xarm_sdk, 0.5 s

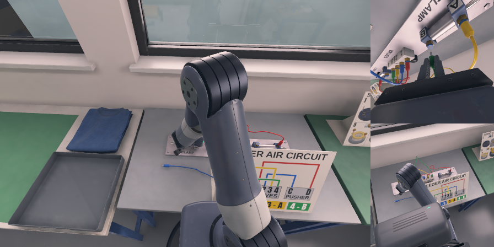R 478 127 110, 57 -27 -78, 43 90 1, 14. Base. Camera 17 159 781, 63 4 -78, 6 -100 0
arm.set_servo_cartesian([478.0, 127.2, 110.2, 179.4, 39.2, 154.0])
arm.set_gripper_position(105)
base.move(0.0, 0.0, 0.0)

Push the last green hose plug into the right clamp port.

arm.set_servo_cartesian([477.0, 128.4, 106.0, 180.2, 39.9, 156.1])
arm.set_gripper_position(2)
base.move(0.0, -0.1, 0.0)
